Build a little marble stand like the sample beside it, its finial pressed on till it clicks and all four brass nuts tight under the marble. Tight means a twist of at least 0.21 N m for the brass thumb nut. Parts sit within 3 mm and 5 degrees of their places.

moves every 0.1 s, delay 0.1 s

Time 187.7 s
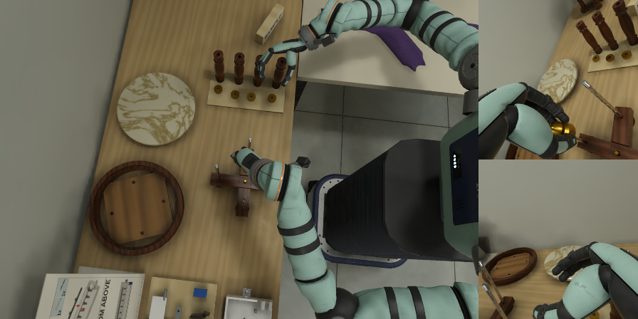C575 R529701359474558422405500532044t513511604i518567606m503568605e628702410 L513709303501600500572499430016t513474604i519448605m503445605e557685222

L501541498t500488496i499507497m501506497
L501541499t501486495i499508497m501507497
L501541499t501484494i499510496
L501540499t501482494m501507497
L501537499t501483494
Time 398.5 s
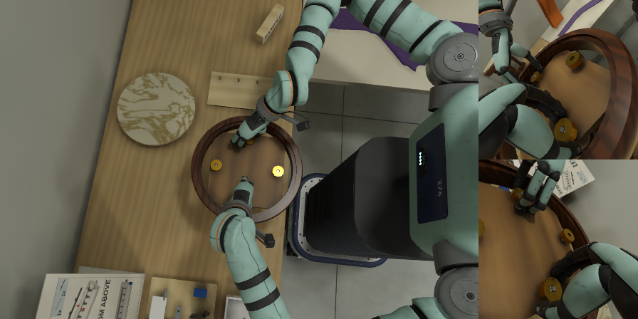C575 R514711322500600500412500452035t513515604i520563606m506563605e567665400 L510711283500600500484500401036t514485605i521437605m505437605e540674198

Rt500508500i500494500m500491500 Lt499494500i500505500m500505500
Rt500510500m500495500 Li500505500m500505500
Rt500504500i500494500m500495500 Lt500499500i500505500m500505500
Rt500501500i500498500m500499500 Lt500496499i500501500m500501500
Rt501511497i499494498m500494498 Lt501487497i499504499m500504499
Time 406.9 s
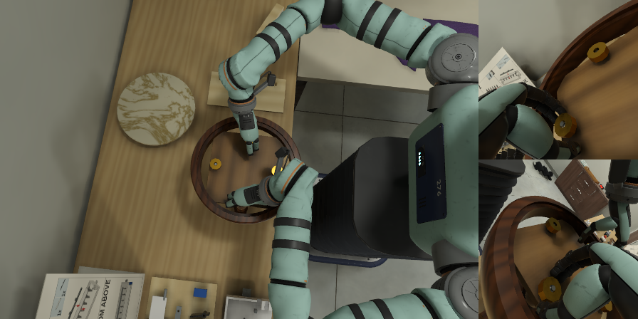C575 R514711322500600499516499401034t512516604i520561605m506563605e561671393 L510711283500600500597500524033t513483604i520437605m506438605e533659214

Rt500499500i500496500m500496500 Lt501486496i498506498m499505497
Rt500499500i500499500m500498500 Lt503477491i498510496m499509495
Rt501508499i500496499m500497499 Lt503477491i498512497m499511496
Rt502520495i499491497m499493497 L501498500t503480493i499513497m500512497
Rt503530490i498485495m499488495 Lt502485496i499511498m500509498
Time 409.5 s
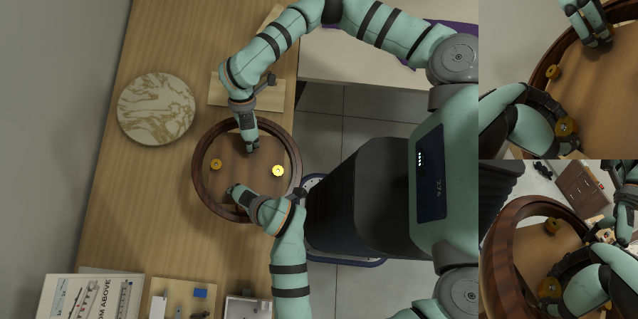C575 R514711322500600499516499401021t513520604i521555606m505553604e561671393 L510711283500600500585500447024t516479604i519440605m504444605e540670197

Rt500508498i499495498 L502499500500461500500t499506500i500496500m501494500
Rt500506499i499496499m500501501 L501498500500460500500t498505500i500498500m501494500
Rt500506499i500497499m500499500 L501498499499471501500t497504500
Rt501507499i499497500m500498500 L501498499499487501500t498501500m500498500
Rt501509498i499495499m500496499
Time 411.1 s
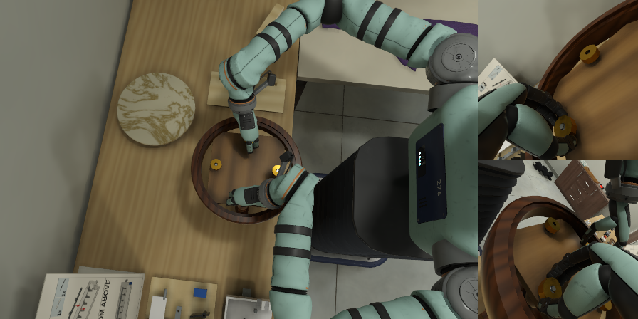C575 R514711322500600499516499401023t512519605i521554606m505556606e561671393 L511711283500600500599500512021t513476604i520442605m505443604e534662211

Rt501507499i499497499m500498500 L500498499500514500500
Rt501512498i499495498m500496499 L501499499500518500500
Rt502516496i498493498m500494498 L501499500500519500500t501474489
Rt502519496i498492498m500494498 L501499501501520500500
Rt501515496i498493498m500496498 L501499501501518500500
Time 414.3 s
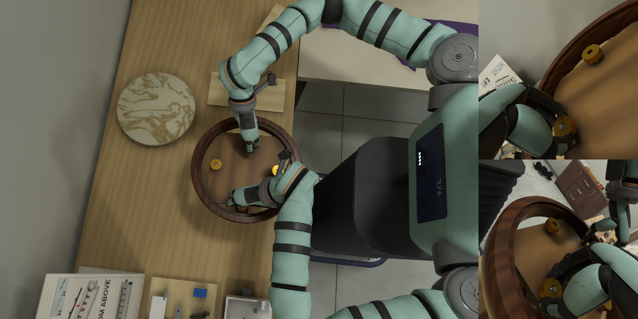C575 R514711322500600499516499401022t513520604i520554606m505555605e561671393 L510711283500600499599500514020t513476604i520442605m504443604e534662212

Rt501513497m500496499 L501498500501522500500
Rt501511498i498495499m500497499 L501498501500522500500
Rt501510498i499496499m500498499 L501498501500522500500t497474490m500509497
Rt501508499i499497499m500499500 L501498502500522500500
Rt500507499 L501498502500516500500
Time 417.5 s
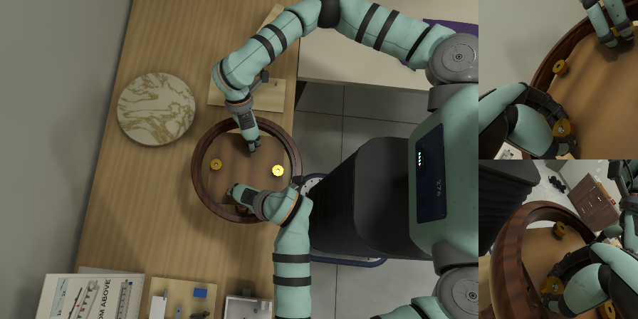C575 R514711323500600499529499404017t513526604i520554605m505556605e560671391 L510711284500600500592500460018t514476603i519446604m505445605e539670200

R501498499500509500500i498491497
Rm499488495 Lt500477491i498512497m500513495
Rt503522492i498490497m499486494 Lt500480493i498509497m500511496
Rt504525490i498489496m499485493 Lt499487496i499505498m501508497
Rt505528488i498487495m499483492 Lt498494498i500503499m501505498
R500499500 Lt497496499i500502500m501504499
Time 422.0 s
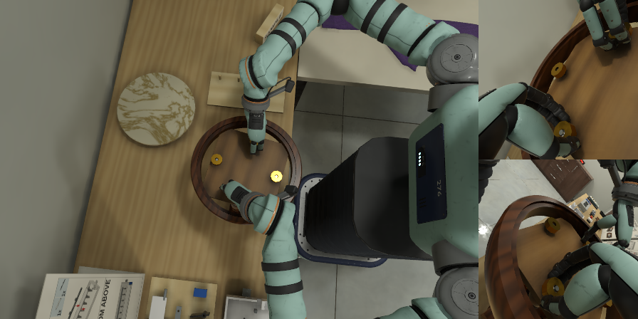C575 R519711321499600500490500401020t511524604i520555605m505558605e567670399 L505711285500600500578499438021t515480605i520447605m505445606e540671198

R511498495500515500500 L491499504501515501500
R511498494500515499500t504519494i499491498m500490497 L492499505501515500500
R510498494499515499500m500489496 L492499506500515500500t497495499
R510498493499515500500 L492499506500516500500
R510499493500515500500t503518494 L492499507501516501500
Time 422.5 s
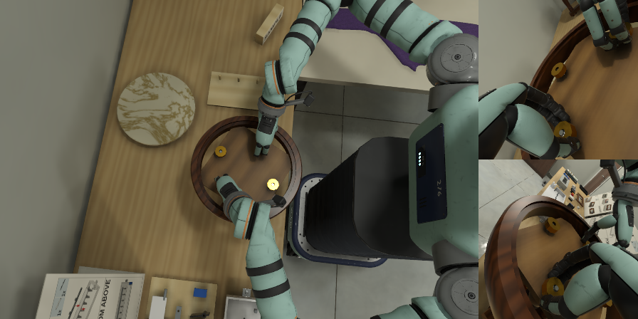C575 R524711318500600499462499408021t512524604i520556605m505559605e570667403 L500711288500600500557499418022t515481605i520447605m505445606e539673200

R509499493500516500500t503517495m500490497 L493499508501515501500t498494499
R508498492500516500500t503515496i498492498m500491497 L494499508500515500500t498493499
R508499491500515499500i498493498 L494499508500515500500
R508499491500515499500t504514496m500492497 L494499509500516501500
R508499491500515500500t504513496i499494498 L495499509500516501500
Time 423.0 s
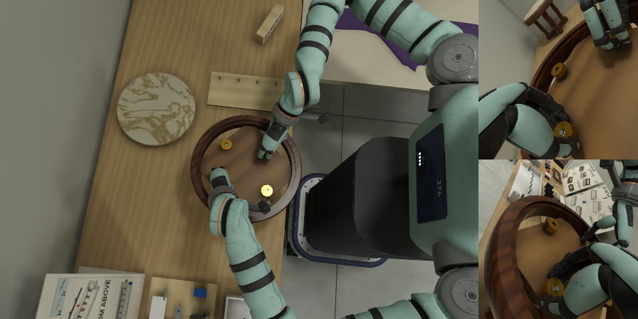C575 R528711314500600499436500423021t512523604i520555605m505558605e569666402 L496711292501600500531500405022t515481605i520447605m505445606e537674206

R507499490501515500500t504512496 L495499509500515500500t497494499
R506498490500515500500 L496499510500515500500
R506498490500515500500t504516495i499492498m500490497 L497499510501515500500t497495499
R506498489500515500500t504521493i499489497m500488496 L497499510501515501500
R504499489500515500500t505524491i499488496m500487495 L498499510500516501500
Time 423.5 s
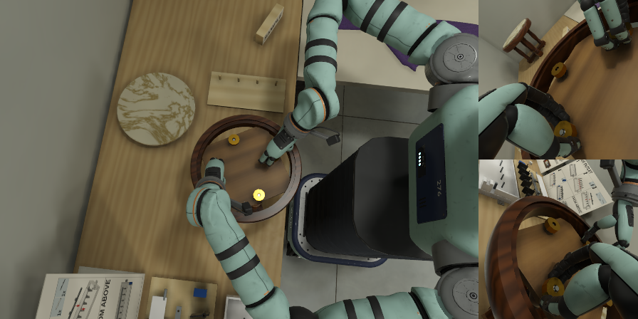C575 R530711310500600500417500444021t512524604i520556605m505559605e563666396 L494711297501600500502500400022t516481605i520447605m505445606e535675216

R504499489500515500500 L499499511500516500500
R504498489500515500500t504522492m499487495 L499499511500514500500
R503498490500513500500t504520493i498490497m499488496 L500499510500513501500m500501500
R503498492500511500500t504519494 L501499508500511501500t497494499
R503498493501508500500t504517494i498491497m500489496 L501499506500508500500
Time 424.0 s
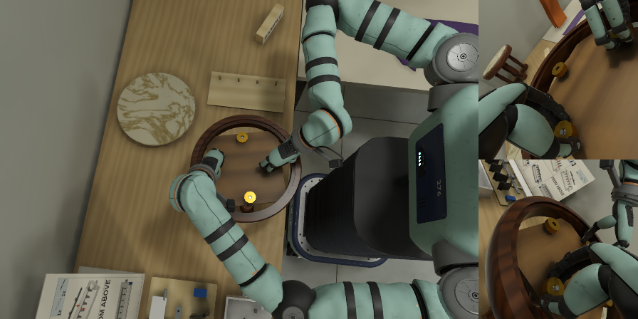C575 R531711304500600499405499469020t512524604i520555605m505559605e556664387 L493711302500600500474500403022t516481605i520447605m505445606e533674228

R502498496501504500500t504516495i499492498 L501499504500505500500
Rt504515496m500490497 Li500501500
hold
Lt497495499
Rt503511497i499494499m500493498 Lt498496500i500501500
Rt501504499i499498499m500497499 L501499500t499499500i499500500m500501500
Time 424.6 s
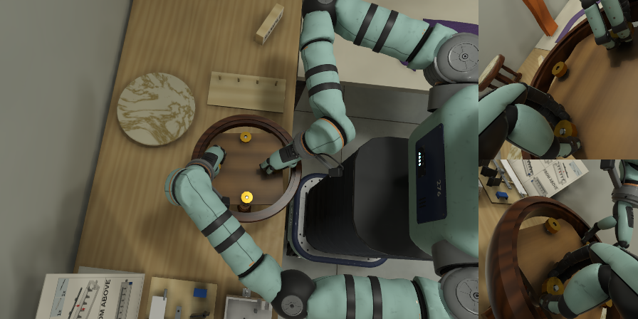C575 R532711303500600500403499477021t513524604i520556606m505559606e554663383 L493711304500600500467500406023t516481605i520446606m505445606e533674232

Rt500499500i500501500m500501500 Lt500501500i500499500m500499500
Rt500498500 Lt500501500i500498500m500498500
Rt500498500i500501500m500501500 Lt500502500i500498500m500497500
Rt500498500i500502500m500502500 Lt500502500i500497500m500497500
Rt500493500i500506500m500506500 Lt498506500i500491500m500492500
Rt500492500i500507500 Li500490499m500491499
Rt500493500m500503500 Lt497503499m500493499
Li500497500
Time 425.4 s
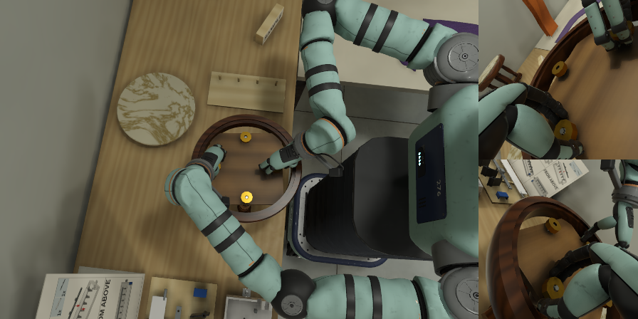C575 R532711303500600500403500477034t513517604i521563606m505566606e554663383 L493711304500600500466500406037t515487605i520438606m506437606e533674232

hold
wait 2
L501498499m500501500
R501496499 L501496499
R500487500 L501487500
R499479503500499500500 L500479498500498500500
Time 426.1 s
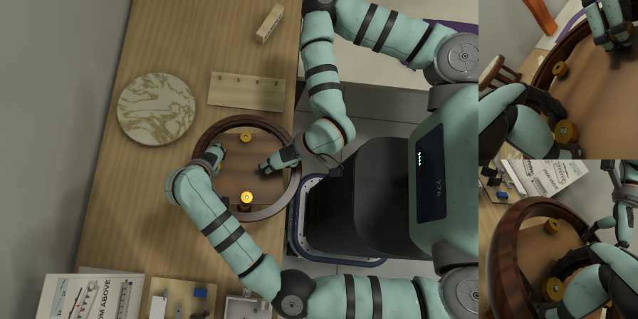C575 R532710303500600500403500477040t512514604i520565606m505566606e554663383 L492711304500600500466500406040t513487604i520435606m506435605e533673232

R497482513500493500500 L502482491500492500500
R495490523500486500500 L505490484500487500500
R492496527500483500500 L506495481500485500500
R488498526500483500500 L507497481500484500500
R484499523500483500500 L510498481500484500500
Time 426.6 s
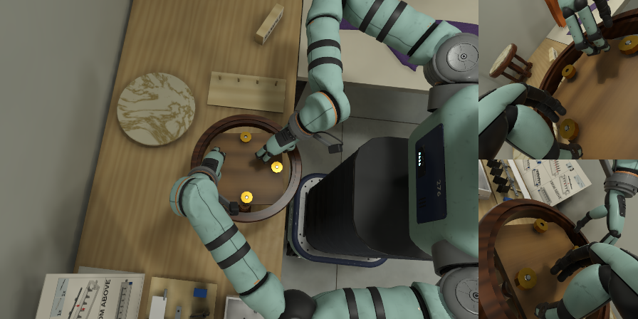C575 R529704312500600500408500460040t512514604i520565606m505566606e562661395 L493704298500600500483499401040t513487604i520435606m506435605e533671221

R480499520500483500500 L512499482500484500500
R477499516500483500500 L514499483501484500500
R475499512500483501500 L515499485500484499500
R477500507500486501500 L517498487500484499500
R482500504500489500500 L519499490501484500500
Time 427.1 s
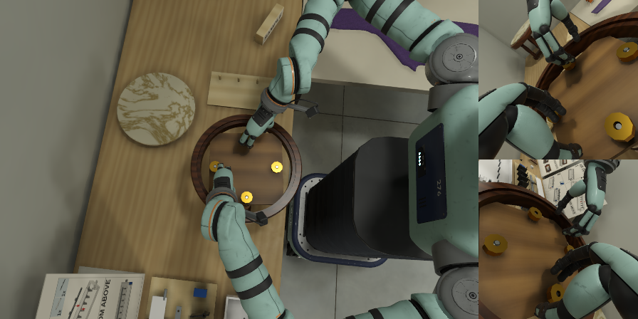C575 R517704322500600500426500432040t512514604i520565606m505566606e569663403 L500704289500600499515500401040t513487604i520435606m506435605e537671204

R491499502500494500500 L520499492500484500500
R499499501500498501500 L520499493500485499500
R502499500 L518499495500487499500
L515500497500489500500
L508499499500494500500
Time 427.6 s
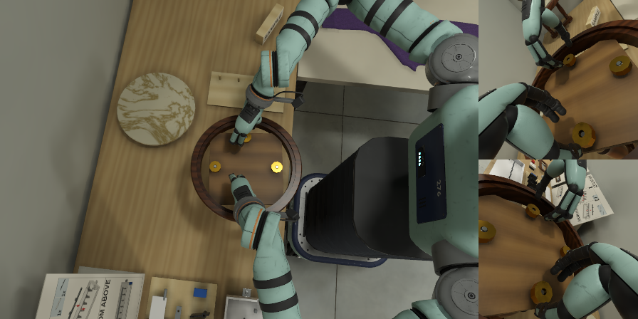C575 R512704323500600499434499425040t512514604i520565606m505566606e568665402 L510704285500600500543500410040t513487604i520435606m506435605e541668194

L503499500
hold
hold
R502503500 L501504500
R502509500 L501509500
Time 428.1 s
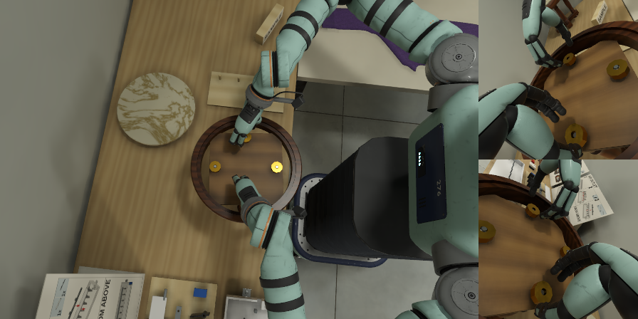C575 R511704323500600499434499425040t512514604i520565606m505566606e568665402 L512704284500600500548500412040t513487604i520435606m506435605e542668193

R502511500 L501511500
R501510500 L501510500
R501506499 L502506500
hold
hold
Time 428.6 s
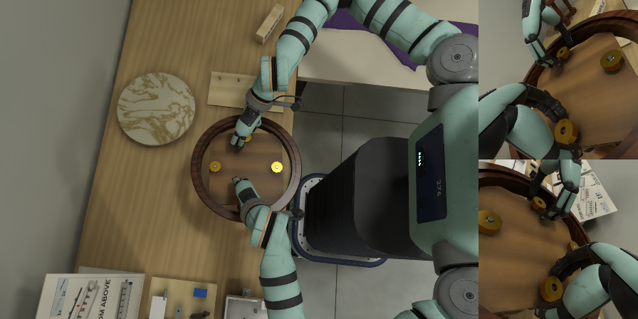C575 R512710323500600499434499425040t512514604i520565606m505566606e569668402 L512710285500600500548500412040t513487604i520435606m506435605e542671193

hold
hold
L500498500
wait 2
L501498499
hold
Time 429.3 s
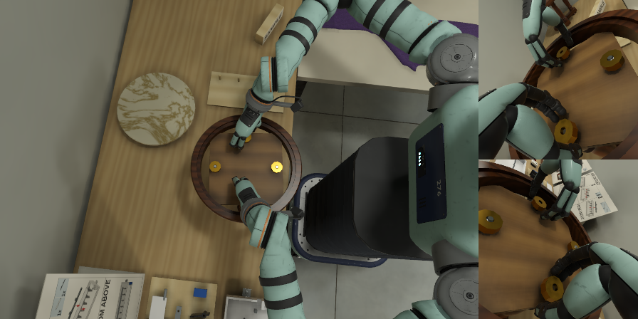C575 R512710323500600499434499425040t512514604i520565606m505566606e569668402 L512710285500600500548500412040t513487604i520435606m506435605e542671193

hold
Rt500503500i500497500m500496500 Lt499497500i500503500m500503500
Rt500509500i500491500m500491500 Lt499492500i500509500m500508500
Rt500512500i500487500m500487500 Lt500488500i500513500m500512500
Rt500512500i500488500m500488500 Lt500489500i500511499m500512500
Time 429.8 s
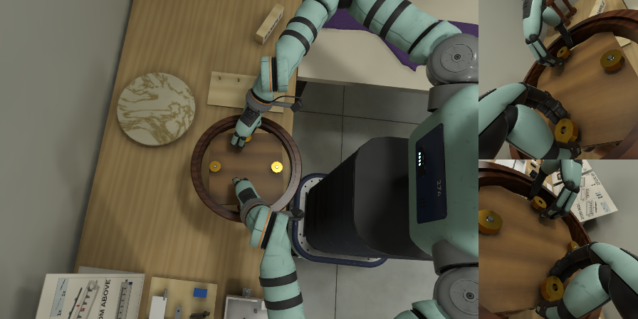C575 R512710323500600499434499425029t513518604i521560606m505561606e569668402 L511710284500600500548500412031t512483604i520440606m506440605e542671193

Rt500501500i499499500m500498499 Lt500501500m500505500
Rt501505498i499499498m500498497 Lt500499499i499503499m500500499
R502499501t501511496i498497497m500496496 Lt501493499i499505499m500502499
Rt501512496i499495498m500494497 Lt501487497i498506498m500504498
R501498500500501500500t501512497i499492499m500492498 L502498500500501500500t501484497i499508498m499506498
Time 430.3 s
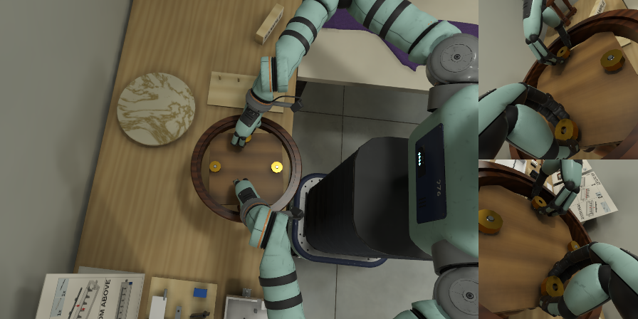C575 R512710323500600499434499425022t513523604i520557605m505558605e569668402 L511710284500600500548500412023t513481605i521446606m506446605e542671193

R501498500500506500500i499492499 L501498500500505500500
R501498500500512500500t501511497 L501498500500512500500i499509498m500506498
R501498500501521500500t501507498i499495498m500494498 L501498500500521500500m500506498
R501498501500529500500 L501499501500529500500
R502498501500535500500t501509498i499494498 L501499501500535500500
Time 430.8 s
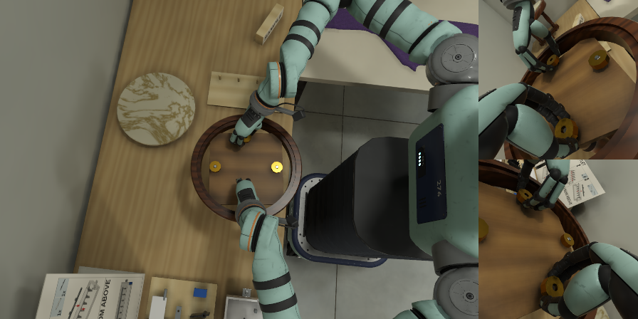C575 R512710323500600500417500444022t512523604i521557605m506558605e568667401 L512710284500600500525500403021t513480605i521446606m505446605e542672194

R502498501500540500500t501510498m499493498 L501499501500540500500
R501498501500542500500t501511497i498492498m499492497 L501499500500542500500
R501498501501542500500 L501499500500541500500
R502498501501542500500m500493498 L501499501500541500500
R502498501500538500500 L501499501499539501500
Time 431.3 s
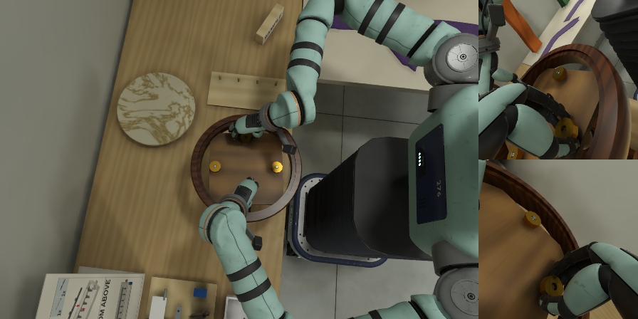C575 R512710323500600499402500517021t514523604i521557605m505557605e560662392 L512710284500600500451501413021t513480605i521446606m505446605e538674204

R502498501500523500500 L501499501499524501500
R502498501501508500500 L502499501499508500500
Rt499511497i499493498m500495498
Rt499512497
Rt499510498i499495499m500496499 Lt499489497i498507498m500504498
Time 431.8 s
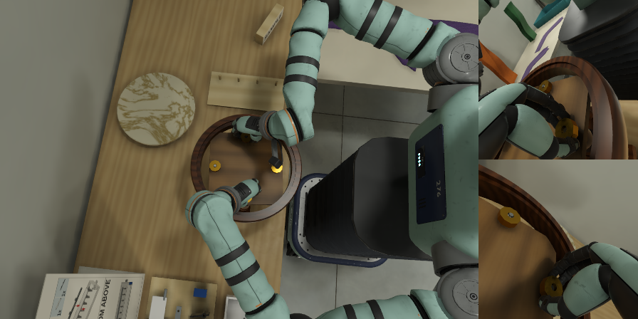C575 R512710323500600500411500545021t513522604i521556605m505556605e554657384 L512710284500600500428500431021t513480605i521446606m505447605e535673212

R501498501499499500500t500503500i499498500m500499500 L501499501500499500500t500496499i499502499m500501499
R502498500499496500500t500499500i500501500m500501500 L501499501500496500500t500501500i500499500m500499500
R502498500500487500500t500499500i500501500m500501500 L501498500500487501500t500501500i500498500m500498500
R501499501500477500500t500498500i500502500m500502500 L502498500500477501500t500501500i500498500m500498500
R502499500499464500500t500497500i500502500m500502500 L502499500500464500500t500502500i500498500m500497500
R502499499499453500500t500495500i500505500m500506500 L501499499500453500500t501505500i500493500m500494501
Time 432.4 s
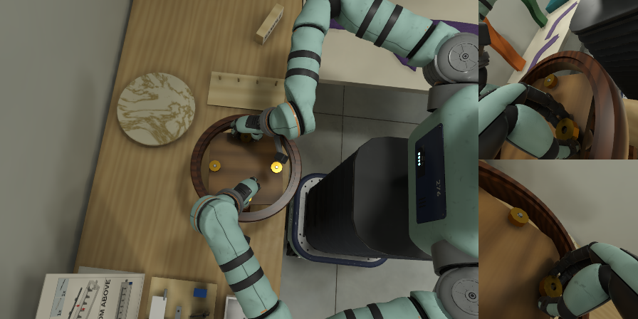C575 R512710324500600500404500527026t514520604i521559605m505558606e557660389 L512710285500600500443500418026t513483605i521444606m505445605e536673208

R501498500500448501500t499495500i499504500 L501498499500449500500t501506499i500492499m500493500
R500498500499447501500t499497500i499503500 L501498500501449500500t500503499m500494500e510494477
R500498500499448500500 L501499500501449500500t500499500i499497500
R500498500499448500500 L501499499501448500500
R499499500498448500500 L501498499500448501500e496493505
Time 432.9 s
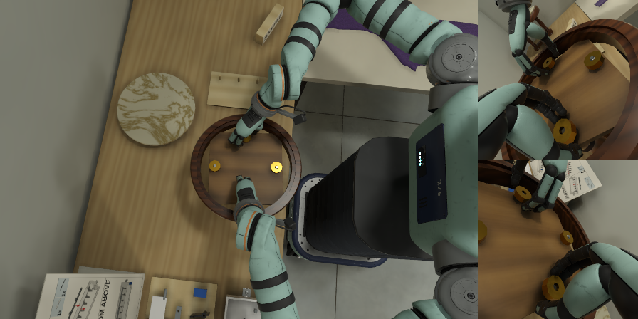C575 R512710323501600502430502429036t513516604i520564605m505564606e568667401 L512710284501600499543499410038t513487604i520436605m505437605e542669193

R499498500498448500500 L501498500500448501500t499499500i500501500
R501498499499448500500 L501498500500448501500
R501498499499448500500 L501498500500447501500
R501498499499448500500 L501498500499447501500
R502498498500451500500 L501497500499452501500
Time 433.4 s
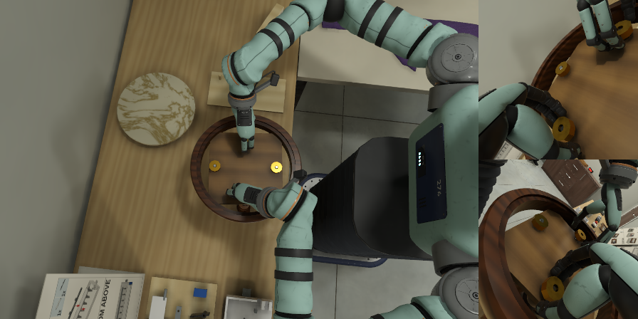C575 R512710323500600500512500401036t513516604i520564605m505564606e561672393 L512710284501600501598499478036t513485604i520436606m505436605e536665204

R502498498500470500500 L501497500499471501500
R501498499500490500500 L501497499498490501500
hold
hold
hold
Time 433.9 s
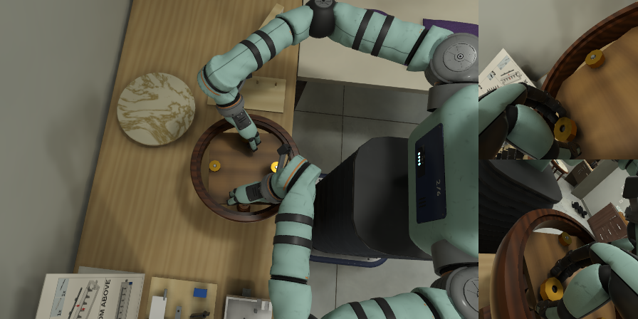C575 R512710323500600499556499417036t513516604i520564605m505564606e555671383 L511709284500600500597500524036t512485604i520436606m505436605e533656216

L501499500
L501500500
L502500500
hold
hold
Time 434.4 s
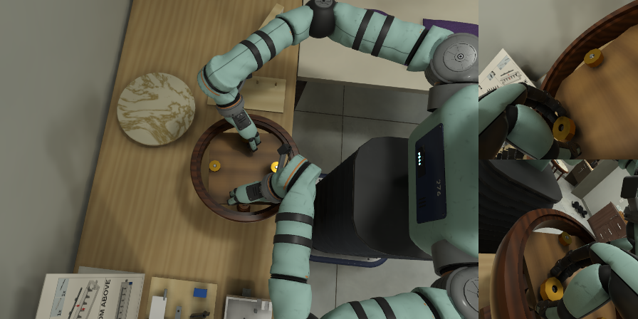C575 R512710323500600499556499417036t513516604i520564605m505564606e555671383 L512710284500600499597500524036t512485604i520436606m505436605e533656216

hold
R501498499501502500500t500506500i500494500m500494500 L501498500500501500500t500494500i500507500m500505500
R501498499501504500500t500512500i500489500m500488500 L501498500500504500500t500489500i500512500m500511500
R501498500500510500500i500488500m500488500 L501499499501511500500t500488500i500512500m500512500
R502499500500519500500t500503499i500500499m500500499 L501499499501519500500t500497500i500502499m501500500
R502499500500533500500t501507498i499500499m500500498 L502499500500533499500t501498498i499501498m500500498
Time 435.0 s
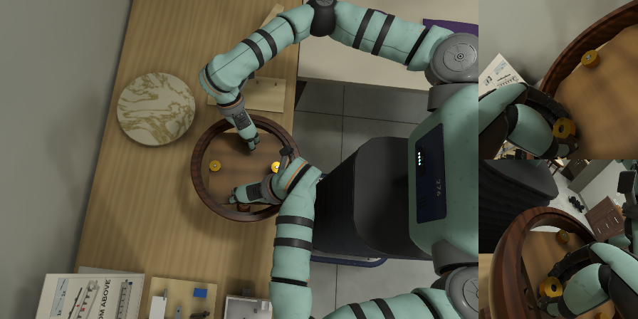C575 R512710323500600500549500413023t513521605i520556606m505557606e556671385 L511710284500600500599500516023t513478605i521444606m505443606e533658214

R501499500500546500500t502513496i499498498m500497497 L502500500500546499500t501492497i498503498m500502497
R501499500500552500500 L502499500500551500500t501489496i499506498m500506497
R502498500499553501500t503513497i499493499m500493498 L501498499501553501500t499491498
R502498500499552501500 L500498499501553501500t499490498i500507499m500507499
R502499499499552500500 L500498500501553500500i499506499
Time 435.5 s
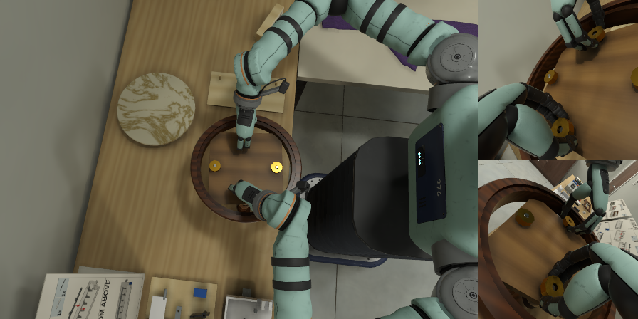C575 R512710323500600501467501406022t512523604i520558605m505558605e566669399 L512710285501600499578498438021t514477604i520444605m505442604e540669196

R502499500499552500500i499493498e499492500 L500499500501553500500t499489497
R501499500500553500500 L499499500501553500500
R501499500500553501500 L500498501501552499500
R501498500500553501500 L500499501501552499500
R501498500500553500500 L501499502501553500500
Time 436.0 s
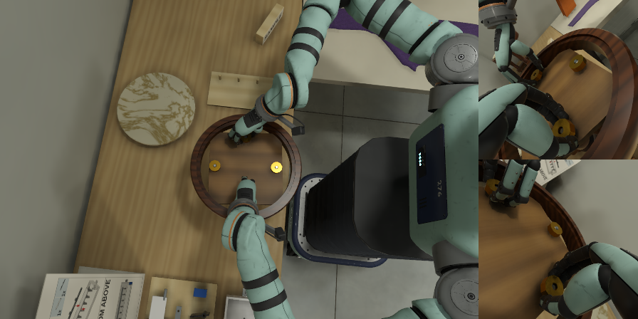C575 R512710323501600500403501477022t513523604i520558605m505557605e564664398 L512710284500600499489499401021t514478604i520446605m505444605e540672198

R501498500501549500500 L501498502500550500500
R501498500501530501500 L501498503500531500500
R501498501501510501500 Lt497487496i500504499m500503498
R502498501 L502498503499502500500
hold
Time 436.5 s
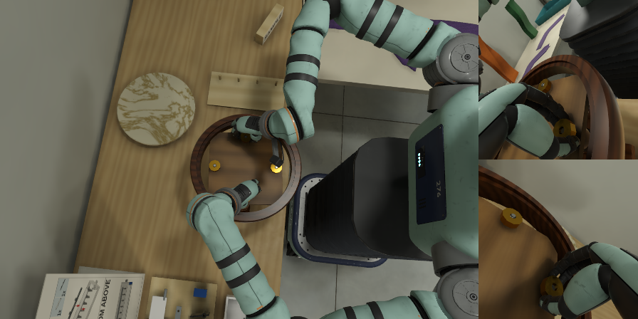C575 R512710323500600499410500543022t513523604i520557605m505557605e555657385 L511710284500600500429500430021t515479604i520446605m505445605e535672211

Lt496487497m500503499
hold
hold
R502498502 Li499503499
Lt496487496
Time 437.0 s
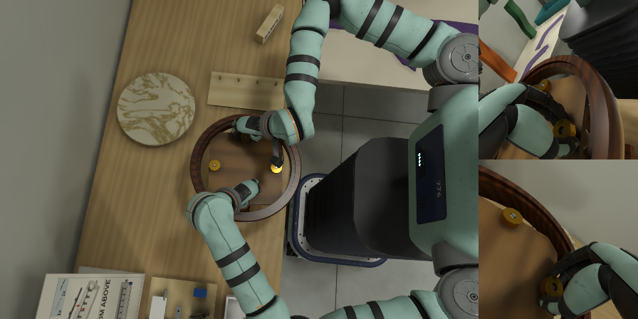C575 R512710323500600500410500543022t513523604i520557605m505557605e555657385 L511710284500600500429500430021t514479604i520446605m505444604e535672212

hold
hold
Rt501506498i499496499m500497499 L503498503500499500500t498493499i500501500m500502500
R502498501500497500500t500499500i500499500m500499500 L503498503500496500500t501500500i501500500m500501500
R501498501500487500500i500501500m500501500 L502498502500488500500t501501500i500499500m500499500
